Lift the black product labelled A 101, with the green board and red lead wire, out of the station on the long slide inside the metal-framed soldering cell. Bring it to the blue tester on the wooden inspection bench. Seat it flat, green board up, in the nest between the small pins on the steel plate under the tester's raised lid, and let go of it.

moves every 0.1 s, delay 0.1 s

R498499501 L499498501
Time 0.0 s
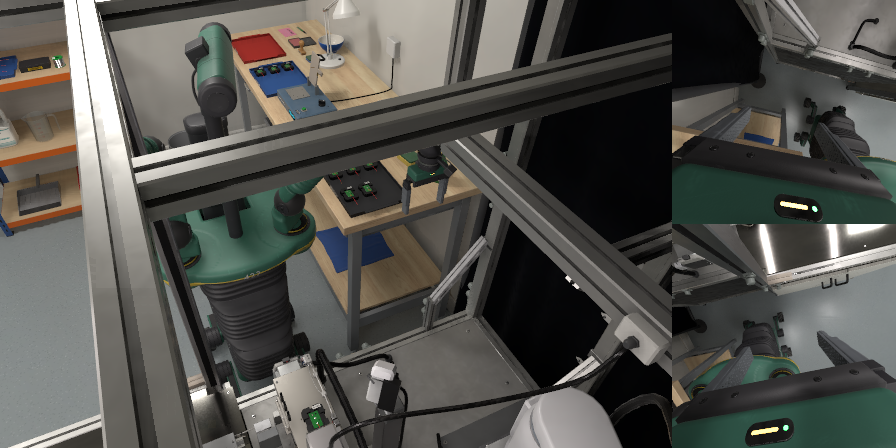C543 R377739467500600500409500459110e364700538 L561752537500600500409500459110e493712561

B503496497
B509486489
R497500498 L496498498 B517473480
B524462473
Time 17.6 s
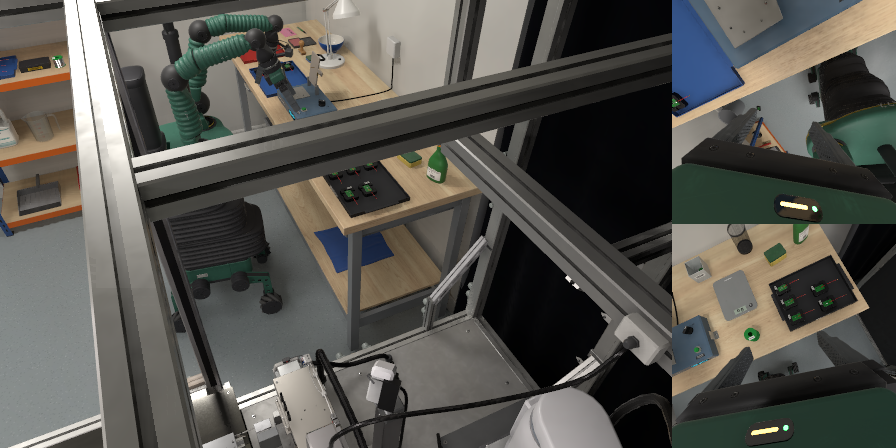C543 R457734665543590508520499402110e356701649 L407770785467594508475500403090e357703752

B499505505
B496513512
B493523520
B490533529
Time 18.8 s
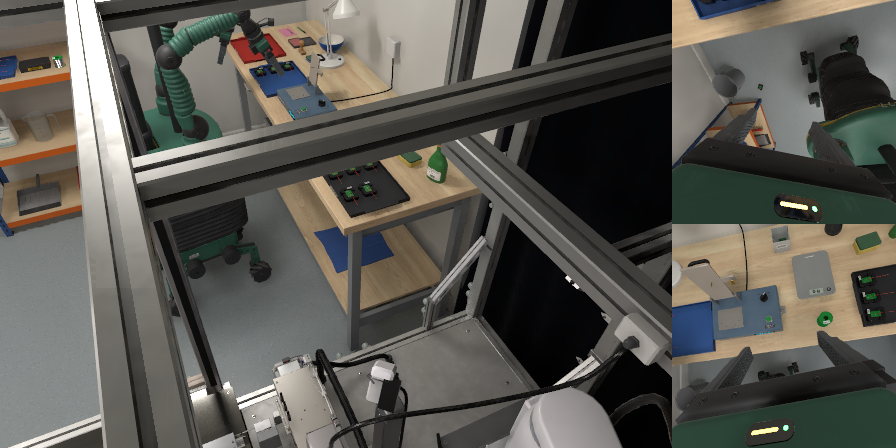C543 R427734745538590521551499414110e334701700 L342770843466594497508500400090e299703798

B480560557
B481557553
B483552548
B486545542
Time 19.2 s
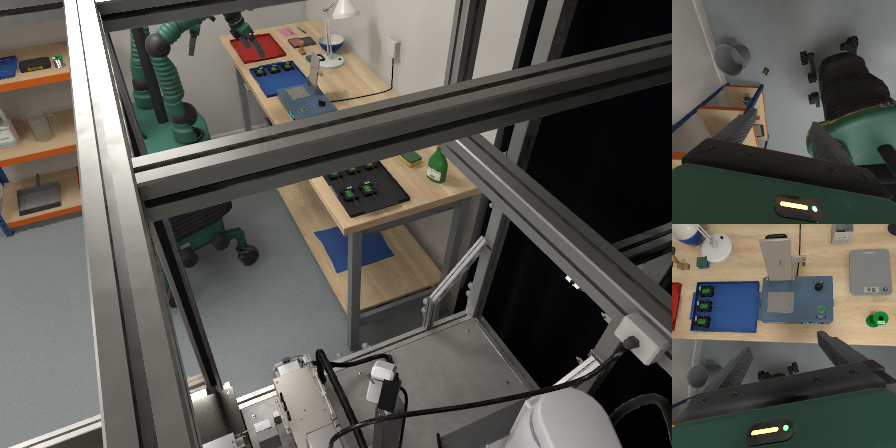C543 R401734782534590527564499423110e318701721 L300770864468594491524499403090e268703812

B488537535
B491529527
B494520519
B497511510
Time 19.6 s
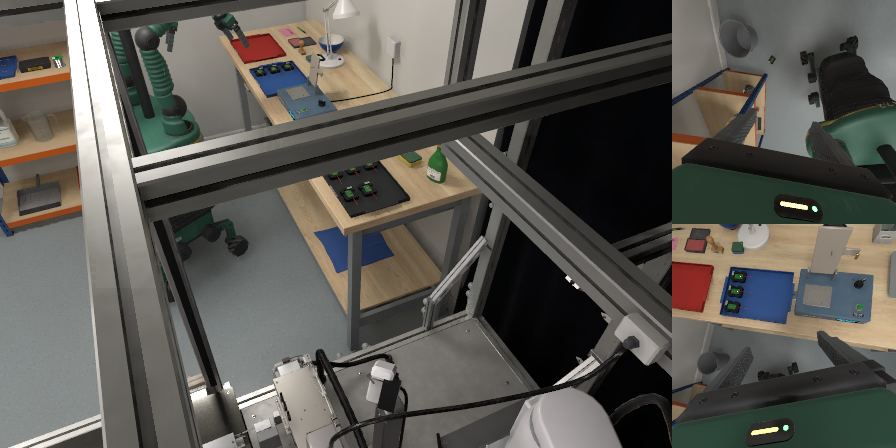C543 R383734801531590530572499430110e308701731 L274770873469594488534499406090e250703817

hold
hold
hold
hold
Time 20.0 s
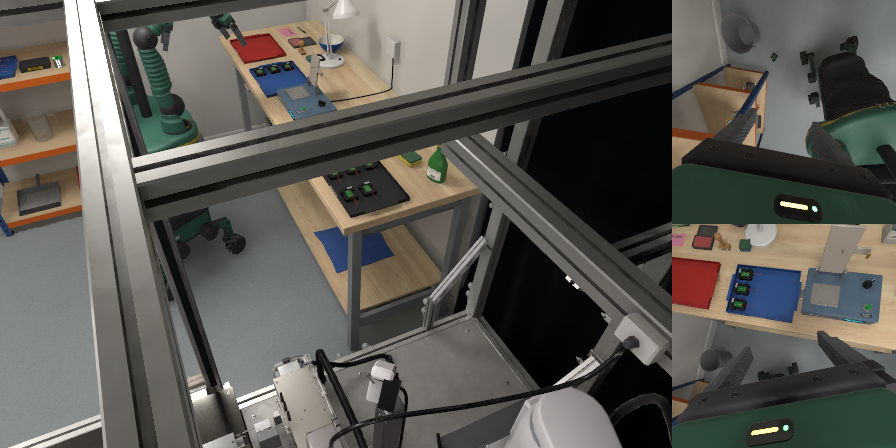C543 R382734802530590531572499431110e308701732 L273770873468594488535500406090e249703817

hold
hold
hold
hold
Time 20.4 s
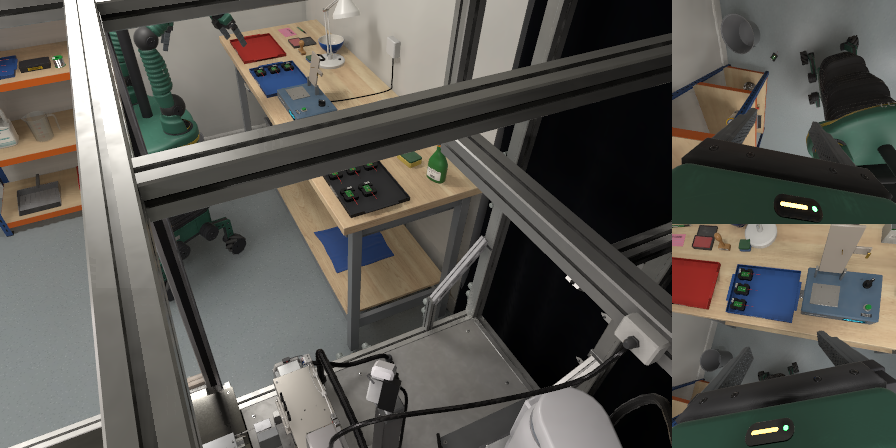C543 R381734803531590531572499431110e307701732 L272770874468594488535500406090e249703818

hold
R492501491497499503500 L491510502500501499490
R484503484493499507500 L482523506500502498500
R480503480491499509500 L474534509501503497500
